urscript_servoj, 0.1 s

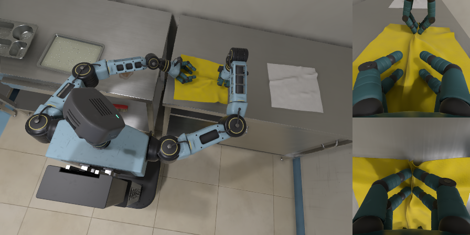R joints 89 65 -75 74 -94 104 9, 508 -461 916, 0 0 -100, -100 2 0, 0, tips 19 -6 131, 19 10 130, -19 9 131, -19 -7 131. L joints 82 -7 -88 59 -59 26 -133, 510 -293 928, 10 -92 -37, -99 -11 0, 27, tips 19 22 131, 19 -22 131, -19 -23 131, -19 22 131. Torso joints 571. Camera -83 -220 1822, 36 -3 -93, 16 -98 9
servoj([1.5609, 1.1397, -1.3055, 1.2905, -1.6482, 1.8124, 0.1641]) # right
rq_move(255) # right
set_thumb([0.019, -0.006, 0.131]) # right
set_index([0.019, 0.010, 0.130]) # right
set_middle([-0.019, 0.009, 0.131]) # right
set_ring([-0.019, -0.007, 0.131]) # right
servoj([1.4329, -0.1140, -1.5395, 1.0364, -1.0291, 0.4622, -2.3175]) # left
rq_move(192) # left
set_thumb([0.019, 0.022, 0.131]) # left
set_index([0.019, -0.022, 0.131]) # left
set_middle([-0.019, -0.023, 0.131]) # left
set_ring([-0.019, 0.022, 0.131]) # left
set_torso([0.571])

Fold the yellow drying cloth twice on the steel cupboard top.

servoj([1.5568, 1.1383, -1.3083, 1.2864, -1.6498, 1.8077, 0.1613]) # right
set_thumb([0.019, 0.013, 0.120]) # right
set_index([0.019, -0.017, 0.115]) # right
set_middle([-0.019, -0.020, 0.112]) # right
set_ring([-0.019, 0.022, 0.112]) # right
servoj([1.4290, -0.1175, -1.5396, 1.0293, -1.0287, 0.4661, -2.3224]) # left
rq_move(216) # left
set_thumb([0.019, 0.016, 0.131]) # left
set_index([0.019, -0.018, 0.131]) # left
set_middle([-0.019, -0.018, 0.131]) # left
set_ring([-0.019, 0.017, 0.131]) # left
